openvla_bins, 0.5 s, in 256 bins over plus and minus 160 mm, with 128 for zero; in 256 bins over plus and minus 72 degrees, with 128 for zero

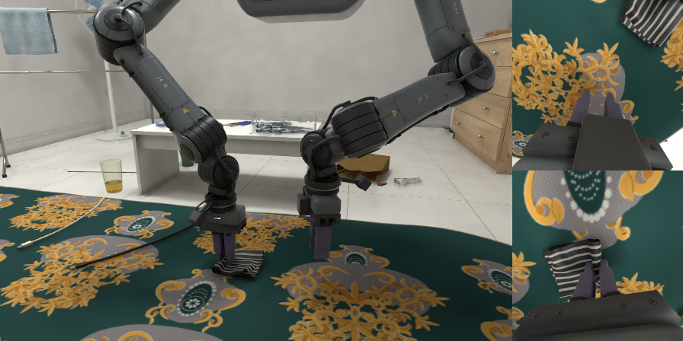R -70 198 805, 5 96 28, -95 -4 30, 14. L 129 157 713, 1 96 29, -7 -29 95, 30. Base. Camera 584, -1 -96 -29

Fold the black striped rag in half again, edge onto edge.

135 130 126 128 128 128 19 128 128 128 128 128 128 81 128 128 128
